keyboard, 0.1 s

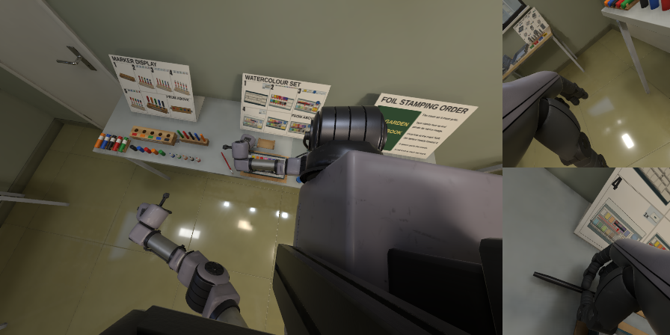R -36 875 414, -1 100 0, 28 0 96, 0, tips 15 37 107, 21 54 109, 5 44 70, -11 40 62, -27 38 56. L -449 828 59, 0 100 0, 98 0 -19, 96, tips 15 12 123, 26 -105 124, 5 -106 125, -16 -106 122, -40 -102 103. Base. Camera 887, 0 95 31, 100 0 0

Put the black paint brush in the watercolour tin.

R> d10 r7 s13 e1 middle 0 0 -1 ring 0 1 -2
